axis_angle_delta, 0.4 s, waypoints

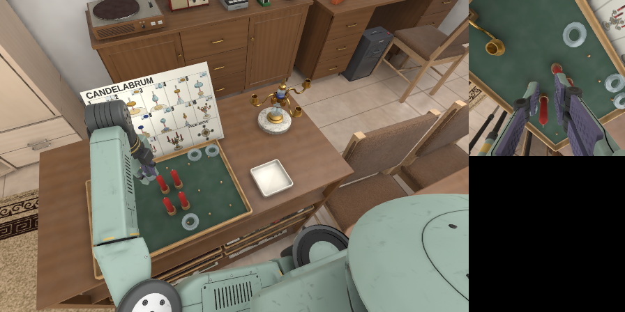R 598 333 163, 0 -1 -100, 82 -58 1, 22. Base. Camera 211 206 763, 52 -19 -83, -32 -95 2

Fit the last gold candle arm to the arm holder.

position: -4.0 9.9 -1.6; rotation: 0.02 0.01 1.00 25.5
